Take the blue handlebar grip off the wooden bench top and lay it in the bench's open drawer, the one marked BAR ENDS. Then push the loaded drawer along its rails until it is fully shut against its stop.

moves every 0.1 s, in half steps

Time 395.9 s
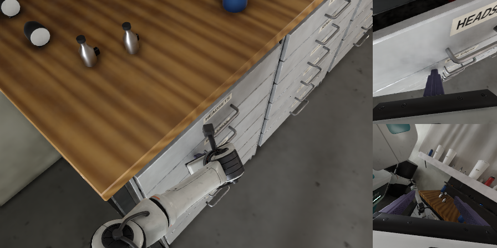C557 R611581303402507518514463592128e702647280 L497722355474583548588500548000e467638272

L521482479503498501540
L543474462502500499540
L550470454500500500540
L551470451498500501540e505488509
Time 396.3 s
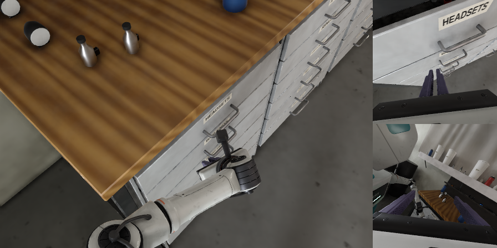C557 R611581303402507518514463592128e702647280 L506716347473583549588500548021e466636271

L549472452498500501540
L542476461500500500538
L530482472
L516492487
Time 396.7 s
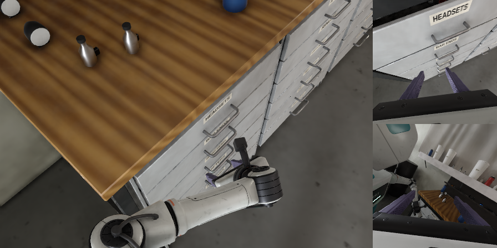C557 R611581303402507518514463592128e702647280 L514711339473583549588500548070e467635273

L504498495
hold
L500500500
hold
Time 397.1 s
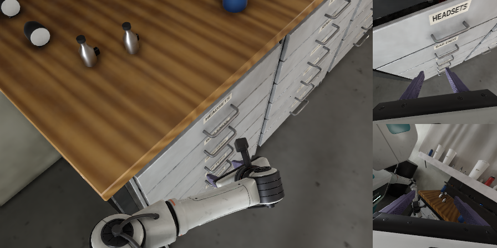C557 R611581303402507518514463592128e702647280 L514711339473583549588500548070e468635273

hold
hold
hold
hold
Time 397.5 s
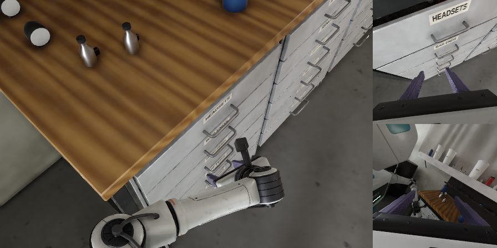C557 R611581303402507518514463592128e702647280 L514711339473583549588500548070e468635273

done
